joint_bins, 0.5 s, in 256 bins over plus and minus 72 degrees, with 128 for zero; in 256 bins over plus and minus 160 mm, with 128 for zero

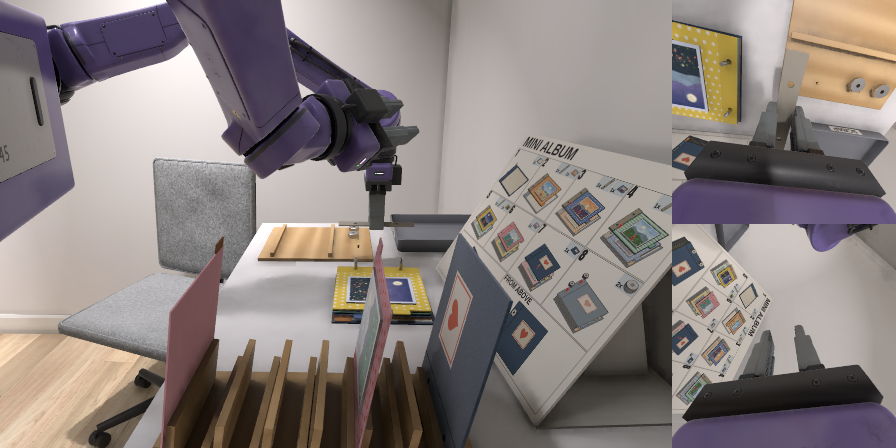R joints 126 36 42 125 -35 59 -10, 572 -35 302, 85 52 -2, -32 56 77, 31. L joints 113 4 11 57 5 -67 10, 641 225 85, 0 0 -100, 29 96 0, 23. Torso joints 748. Base. Camera 342 -581 348, 25 92 -30, 97 -26 0

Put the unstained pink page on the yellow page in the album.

127 167 132 125 80 71 160 76 130 120 130 135 128 135 133 0 128 128 128 128
